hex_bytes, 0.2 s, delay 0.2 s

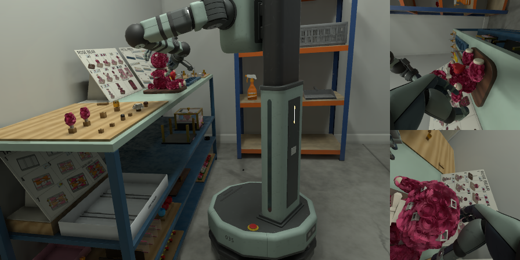R -239 59 1734, -12 98 17, -83 0 -56, 81, tips 12 -10 103, 18 89 104, 4 89 105, -11 90 102. L -151 128 1534, -65 72 24, -11 22 -97, 18, tips 12 -18 104, 13 -61 106, 6 -36 63, -8 -34 56. Base. Camera 1026, -2 28 96, 100 7 0

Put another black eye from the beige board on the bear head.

8027FA80080080080000080080080080080080080080080080080080071181C9A98758BB8A6C61800800800800800800800800800800800800800800800
